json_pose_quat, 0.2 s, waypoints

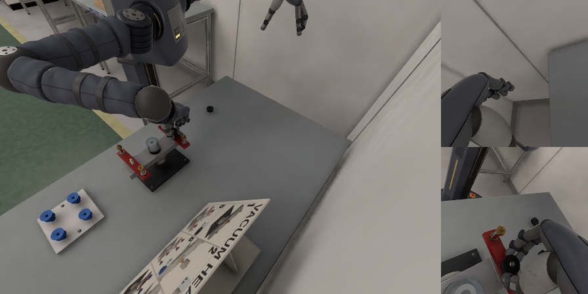R 254 -440 115, -1 -1 -100, -13 99 0, 21, tips 14 27 124, 24 63 125, 6 63 125, -10 40 61, -21 40 55. L 523 -84 313, 0 0 -100, -100 0 0, 96, tips 15 12 123, 21 -106 124, 4 -106 125, -13 -107 122, -28 -104 102. Base. Camera 487 -830 587, -12 61 -78, 97 23 3
{"right": {"position": [0.254, -0.440, 0.115], "rotation": [0.003, 0.063, -0.998, 0.002], "gripper": 0.021, "thumb": [0.014, 0.027, 0.124], "index": [0.024, 0.063, 0.125], "middle": [0.006, 0.063, 0.125], "ring": [-0.010, 0.040, 0.061], "little": [-0.021, 0.040, 0.055]}, "left": {"position": [0.523, -0.084, 0.313], "rotation": [0.000, 0.707, -0.707, 0.000], "gripper": 0.096, "thumb": [0.015, 0.012, 0.123], "index": [0.021, -0.106, 0.124], "middle": [0.004, -0.106, 0.125], "ring": [-0.013, -0.107, 0.122], "little": [-0.028, -0.104, 0.102]}, "base": [0.000, 0.000, 0.000]}

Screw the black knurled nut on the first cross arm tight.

{"right": {"position": [0.254, -0.440, 0.116], "rotation": [0.004, 0.034, -0.999, 0.002], "gripper": 0.006, "thumb": [0.018, 0.052, 0.115], "index": [0.022, 0.051, 0.121], "middle": [0.005, 0.051, 0.120], "ring": [-0.010, 0.041, 0.057], "little": [-0.021, 0.041, 0.052]}, "base": [0.000, 0.000, 0.001]}
